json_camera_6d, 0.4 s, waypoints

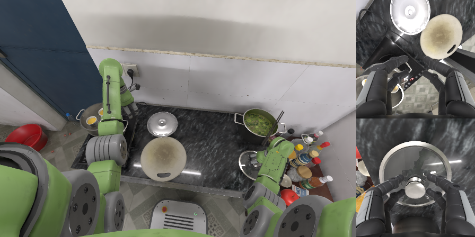R 471 272 877, 0 56 83, -98 -18 12, 47, tips 18 -31 147, 18 31 147, -18 32 147, -18 -31 147. L -243 -33 759, 5 60 80, 63 60 -50, 31, tips 18 24 147, 18 -24 147, -18 -23 146, -18 24 147. Base. Camera 1672, 0 -56 -83
{"right": {"position": [0.471, 0.272, 0.877], "rotation": [-0.219, 0.809, -0.545, -0.976, -0.180, 0.124], "gripper": 0.047, "thumb": [0.018, -0.031, 0.147], "index": [0.018, 0.031, 0.147], "middle": [-0.018, 0.032, 0.147], "ring": [-0.018, -0.031, 0.147]}, "left": {"position": [-0.243, -0.033, 0.759], "rotation": [0.778, -0.525, 0.346, 0.627, 0.601, -0.496], "gripper": 0.031, "thumb": [0.018, 0.024, 0.147], "index": [0.018, -0.024, 0.147], "middle": [-0.018, -0.023, 0.146], "ring": [-0.018, 0.024, 0.147]}, "base": [0.000, 0.000, 0.000]}

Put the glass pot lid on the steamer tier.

{"right": {"position": [0.471, 0.272, 0.877], "rotation": [-0.219, 0.809, -0.545, -0.976, -0.180, 0.124], "gripper": 0.029, "thumb": [0.018, -0.021, 0.147], "index": [0.018, 0.022, 0.147], "middle": [-0.018, 0.024, 0.147], "ring": [-0.018, -0.022, 0.147]}, "left": {"position": [-0.243, -0.033, 0.759], "rotation": [0.778, -0.525, 0.346, 0.627, 0.601, -0.497], "gripper": 0.031, "thumb": [0.018, 0.023, 0.147], "index": [0.018, -0.024, 0.147], "middle": [-0.018, -0.024, 0.147], "ring": [-0.018, 0.025, 0.146]}, "base": [0.000, 0.000, 0.000]}
